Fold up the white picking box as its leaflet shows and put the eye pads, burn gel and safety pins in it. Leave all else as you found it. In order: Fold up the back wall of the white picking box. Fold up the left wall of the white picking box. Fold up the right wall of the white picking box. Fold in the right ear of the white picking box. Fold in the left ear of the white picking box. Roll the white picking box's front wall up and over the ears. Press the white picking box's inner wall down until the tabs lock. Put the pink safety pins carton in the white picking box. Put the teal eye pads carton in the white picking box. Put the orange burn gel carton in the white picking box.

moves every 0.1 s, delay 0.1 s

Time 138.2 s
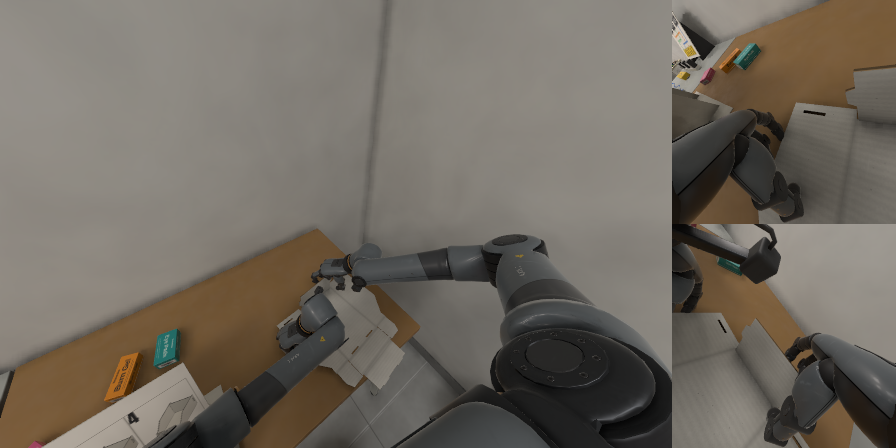C539 R494671375483598505408482535038t517508616i527584617m506543574r487540567e582577324 L470684328517598507598482505040t517491615i528412617m506456575r487460567e442612259

L507482510i499505500e495492511
L507477510500501498500i499506500
Rm500501506 L508475510500501494500
L511477511500501492500i499507500
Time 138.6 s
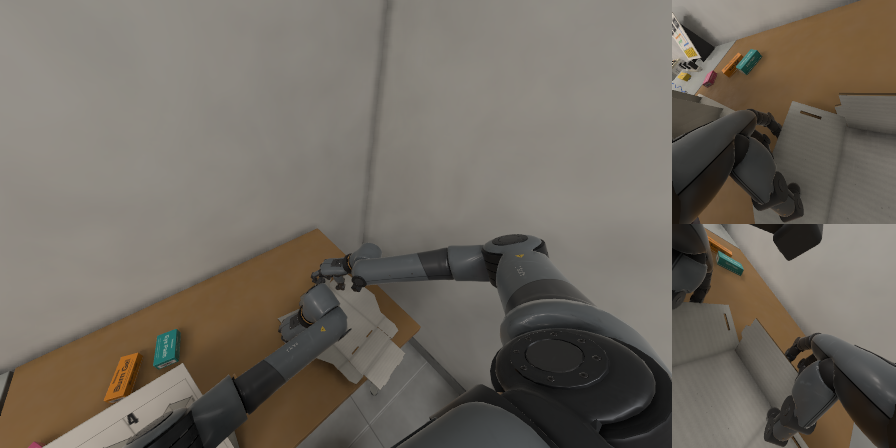C539 R494671375483598505408482535038t517508616i527584617m506543574r487540567e582577323 L473674331521597507597478505040t517491615i527414617m506456575r487460567e440610262

L513480512500501492500
L514482514501501492500
Rm500502505 L514484514501501492500
L513487513501501492500i500505499
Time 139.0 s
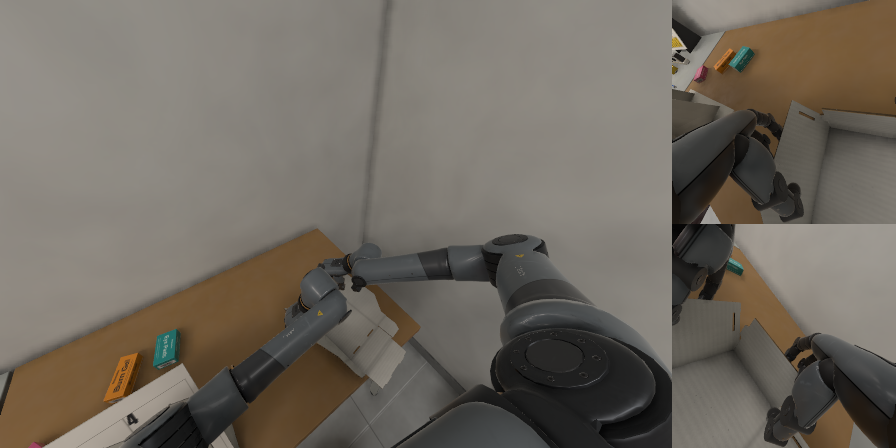C539 R494671375483598505408482535039t517508616i527584617m506543575r487540567e582577323 L478667335533594508594467505039t517491615i527416617m506456575r487460567e440609264

L511490513501501492500e498494507
L507493510500501493500e495494507
Le496497503
R501515495497500498500m500500504 L500499503500500499500
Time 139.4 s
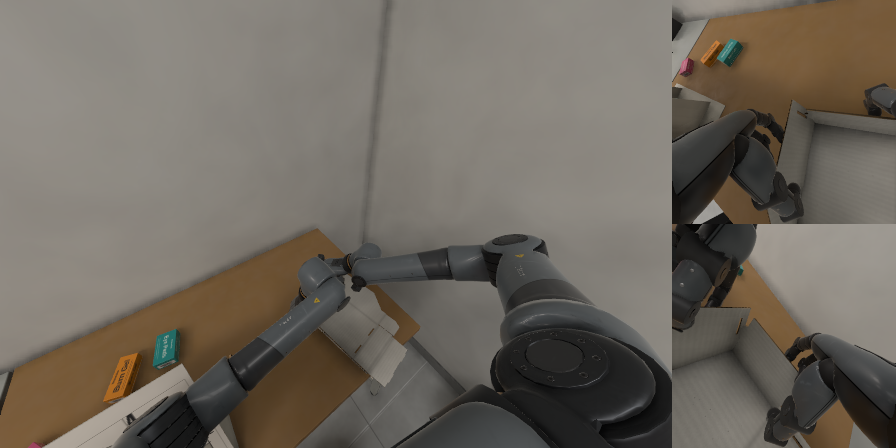C539 R494670375483598505408482535039t517508616i527584617m506544575r487540567e582577323 L482663339541591508591458504038t517491615i527417617m506456575r487460567e439607266

hold
hold
hold
R502515495 L501501503
L507500505500498500500i500503499e503494506
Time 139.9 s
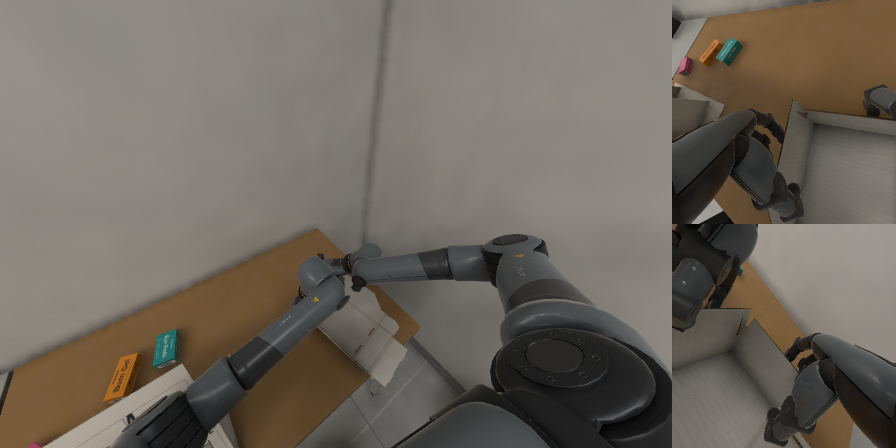C539 R494671375482598505408482535039t517508616i527584617m506544575r487540567e582577323 L482663339541591509591458504038t517491615i527417617m506456575r487460567e440607266

Rm500500503 L513500508500496500500i500502500e506489512
L513501509500497500500e507489512
L509502508500499500500e505491510
L505503507e503493508
